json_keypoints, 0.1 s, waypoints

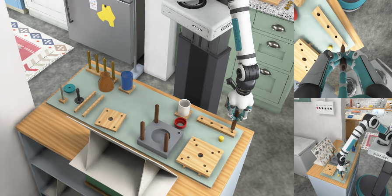R 319 514 134, 0 0 -100, -24 97 0, 13, tips 0 -14 146, 13 -4 146, 9 12 147, -9 12 146, -14 -5 146. Base. Camera 1360 1018 1333, -50 -50 -71, -72 69 2
{"arm": {"points": [319.1, 513.9, 254.1, 322.8, 497.8, 134.1, 314.8, 529.9, 134.1], "thumb": [0.0, -13.5, 146.2], "index": [13.4, -4.3, 146.1], "middle": [8.8, 12.2, 146.6], "ring": [-8.8, 12.3, 146.4], "little": [-13.6, -4.6, 145.9]}, "base": [0.0, 0.0, 0.000]}

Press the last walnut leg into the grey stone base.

{"arm": {"points": [326.9, 505.0, 269.1, 329.5, 495.4, 149.0, 324.3, 515.6, 149.1], "thumb": [0.0, -5.6, 142.5], "index": [3.6, -1.3, 141.0], "middle": [1.8, 2.3, 140.6], "ring": [-0.9, 2.4, 139.4], "little": [-2.6, -0.7, 139.1]}, "base": [0.2, -0.4, 0.000]}
